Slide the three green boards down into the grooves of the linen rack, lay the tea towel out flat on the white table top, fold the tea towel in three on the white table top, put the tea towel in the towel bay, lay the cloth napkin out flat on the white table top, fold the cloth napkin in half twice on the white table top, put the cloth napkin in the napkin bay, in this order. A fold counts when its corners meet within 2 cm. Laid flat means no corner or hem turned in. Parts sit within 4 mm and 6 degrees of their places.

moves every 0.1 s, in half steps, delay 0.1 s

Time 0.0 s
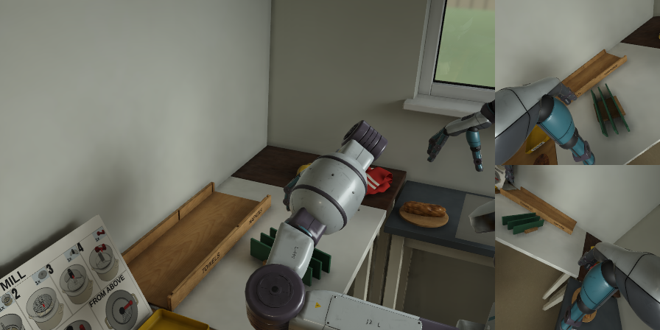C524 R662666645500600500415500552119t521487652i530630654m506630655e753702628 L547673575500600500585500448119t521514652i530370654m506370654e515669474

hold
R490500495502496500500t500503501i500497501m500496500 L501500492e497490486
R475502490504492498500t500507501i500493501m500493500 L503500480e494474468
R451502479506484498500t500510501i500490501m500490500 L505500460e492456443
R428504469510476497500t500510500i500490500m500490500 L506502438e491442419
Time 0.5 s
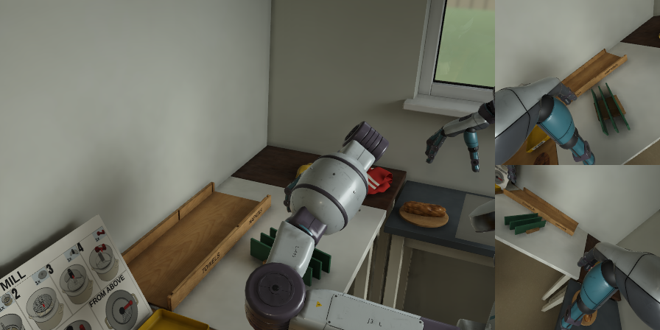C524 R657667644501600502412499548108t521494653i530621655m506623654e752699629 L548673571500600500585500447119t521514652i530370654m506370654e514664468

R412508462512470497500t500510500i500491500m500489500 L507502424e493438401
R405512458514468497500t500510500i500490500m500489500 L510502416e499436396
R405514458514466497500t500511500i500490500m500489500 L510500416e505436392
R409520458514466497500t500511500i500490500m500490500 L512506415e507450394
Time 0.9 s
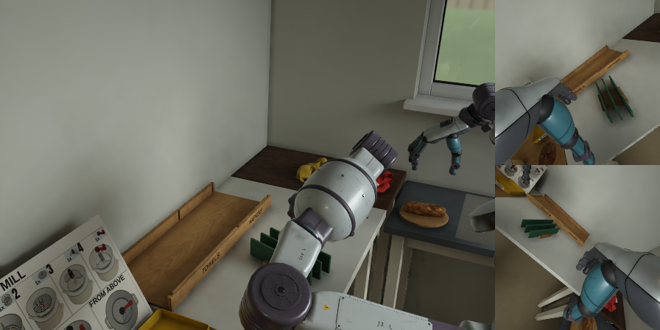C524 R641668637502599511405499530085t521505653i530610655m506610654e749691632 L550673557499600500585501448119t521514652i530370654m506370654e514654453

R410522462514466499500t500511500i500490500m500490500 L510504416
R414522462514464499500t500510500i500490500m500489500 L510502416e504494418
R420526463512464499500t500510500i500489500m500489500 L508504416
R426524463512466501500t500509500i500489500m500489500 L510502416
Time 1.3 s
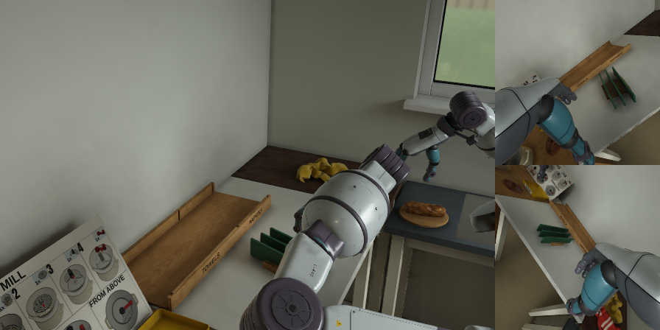C524 R622673628501597523400500503055t521520653i530595655m506595655e742678637 L552674538499600501585501448119t521514652i530370654m506370654e515649430

R430528465514466505500t500509500i500489500m500490500 L510504416
R434530466514464507500t500509500i500489500m500489500 L511504419
R436534468514464507500t500510500i500493500m500495500 L511504419
R438536468512466507500t500509500i500494500m500495500 L511504419e518508417
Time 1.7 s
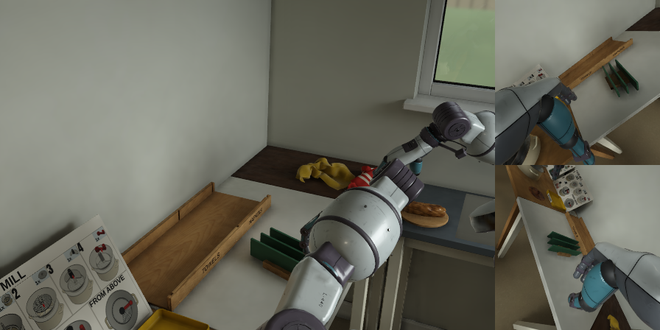C524 R609678622493595530402499482033t521530653i530583655m506583655e739673638 L554675523499600501585501448119t521514652i530370654m506370654e516651418

R440542468512466507500t500502499i500495499 L510504416
R444544470514464507500t501509497i500490497m500493498 L512502417
R446548470514464507500t500501500i500500499m500498500 L511502419
R450550473514464507500t500504500i500499500m500499500 L507500432498500498500
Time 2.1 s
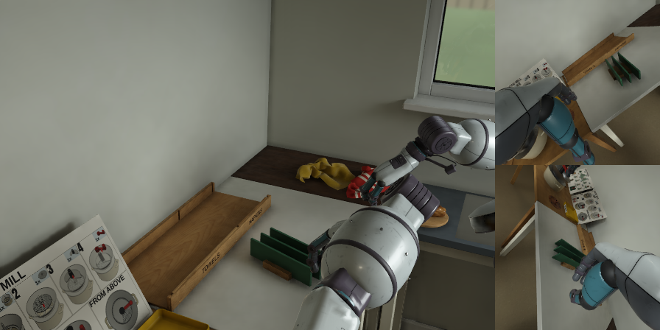C524 R597687616482592536409498459017t522539652i530574653m506577654e734668640 L557676507499600501585501448119t521514652i530370654m506370654e521654401

R463540479510474505500t501510498i500495499m500498499 L501498460
R481520491t499499501i500502501m500501500 L499498488
R496504500500496502500i500505501
Rt499493502
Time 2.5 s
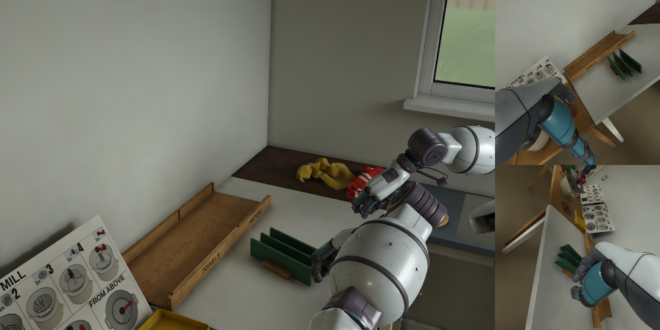C524 R590693612474589538416499446017t522540653i530577654m506578654e730666641 L558676499500600500585500447119t521514652i530370654m506370654e524656391

hold
Rt500499500
hold
L498500500
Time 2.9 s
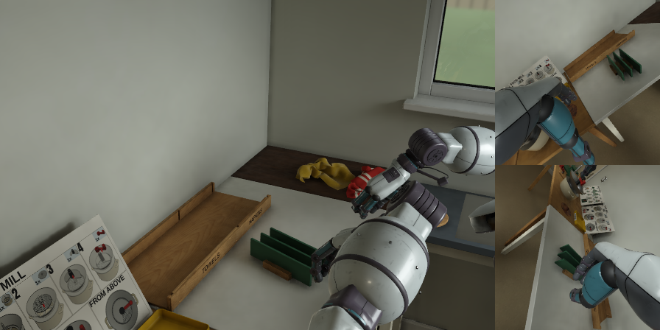C524 R591693612474589537416498445021t521537653i530579654m506579654e731666641 L558676499500600500585500447119t521514652i530370654m506370654e524656391

hold
hold
hold
B505500502
B517500508
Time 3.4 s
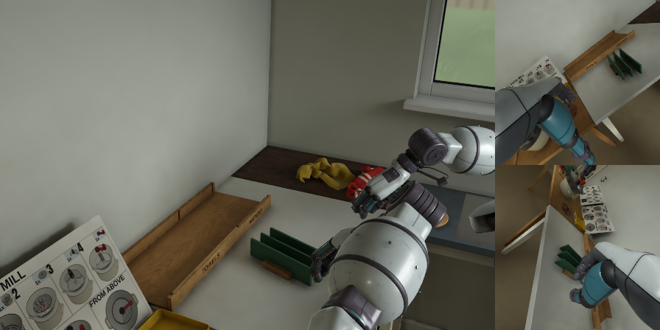C524 R591693612474589537416498445021t521537653i530579654m506579654e731666641 L558676499500600500585500448119t521514652i530370654m506370654e524656391

B534500516
B548501523
B556502526
B556502526
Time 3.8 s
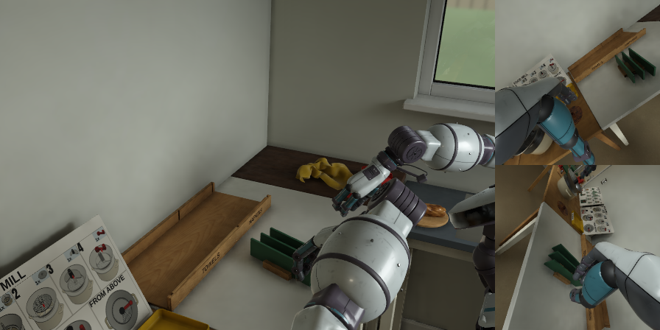C524 R568693616472589535420498441021t521537653i530579654m506579654e706666652 L541676501500600500588500452119t521514652i530370654m506370654e514656391

B549501523
R504496496 B536500517
B519500509
hold
